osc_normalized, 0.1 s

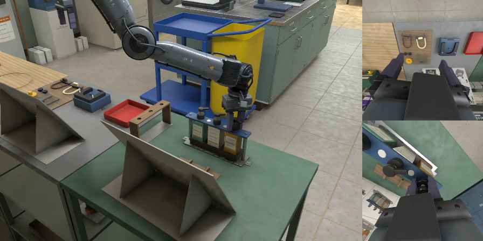R 395 -574 147, 0 0 -100, 87 -50 0, 29. L 264 381 358, 0 0 -100, 0 -100 0, 94. Base. Camera -417 -1161 782, 58 62 -53, 73 -69 -1

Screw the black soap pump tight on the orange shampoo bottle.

[0.000, 0.000, 0.000, 0.001, 0.000, -0.048, 1.00, 0.000, 0.000, 0.000, 0.000, 0.000, 0.000, -1.00, 0.000, 0.000, 0.000]
